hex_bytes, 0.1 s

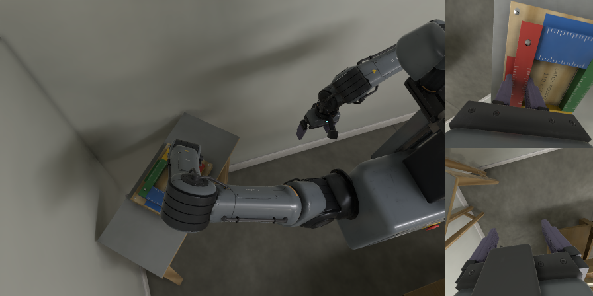R 345 937 544, 0 100 0, 96 0 28, 94. L -98 1075 382, 0 100 0, -89 0 46, 29. Base. Camera 1132, 2 89 45, 100 -3 0

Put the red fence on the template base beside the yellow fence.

80080080080080080000080080080C800800800FFF800800800
